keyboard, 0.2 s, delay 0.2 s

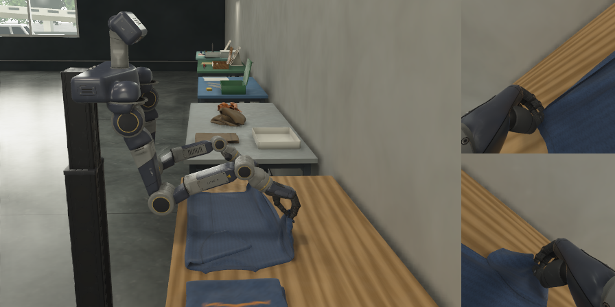R 203 656 1518, 22 98 2, 97 -22 10, 0, tips 17 47 121, 22 61 125, 4 57 124, -12 54 122, -27 56 110. L 106 712 1995, 21 98 2, -97 21 -10, 0, tips 18 -47 121, 22 -60 126, 4 -56 125, -12 -51 121, -28 -53 109. Base. Camera 1572, 0 28 96, 100 -1 0

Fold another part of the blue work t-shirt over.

R> a20 r6 s1 l3 L> a8 r3 s1 l3
